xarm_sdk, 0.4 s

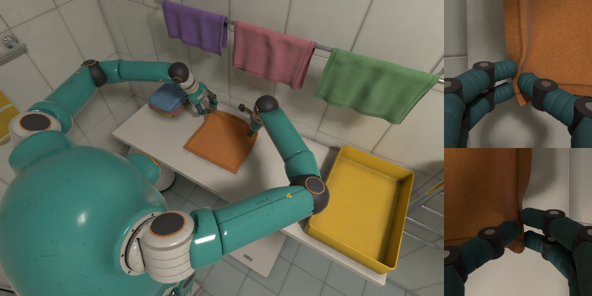R 594 -108 927, 34 32 -89, 93 5 37, 1, tips 0 -8 143, 12 10 145, -12 10 145. L 580 93 928, 38 -25 -89, -92 -5 -38, 1, tips 0 8 143, 12 -9 145, -12 -10 146. Base. Camera -14 -412 1667, 48 37 -79, 58 -81 -2
right.set_servo_cartesian([593.9, -108.1, 927.1, 157.2, -16.0, 99.5])
right.set_gripper_position(6)
right.move_thumb(0.0, -8.0, 142.7)
right.move_index(11.5, 10.1, 145.1)
right.move_middle(-11.5, 9.9, 145.5)
left.set_servo_cartesian([580.0, 93.3, 928.0, -156.9, -14.4, -92.9])
left.set_gripper_position(3)
left.move_thumb(0.0, 8.3, 143.3)
left.move_index(11.5, -8.7, 145.4)
left.move_middle(-11.5, -9.8, 145.8)
base.move(0.0, 0.0, 0.0)

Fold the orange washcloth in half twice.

right.set_servo_cartesian([576.2, -109.3, 942.4, 153.3, -15.1, 100.2])
right.set_gripper_position(0)
right.move_thumb(0.0, -1.7, 139.6)
right.move_index(11.5, 4.0, 142.7)
right.move_middle(-11.5, 3.9, 142.8)
left.set_servo_cartesian([562.3, 91.7, 943.7, -152.8, -13.6, -93.4])
left.set_gripper_position(0)
left.move_thumb(0.0, -0.2, 139.4)
left.move_index(11.5, -2.3, 143.2)
left.move_middle(-11.5, -1.7, 142.5)
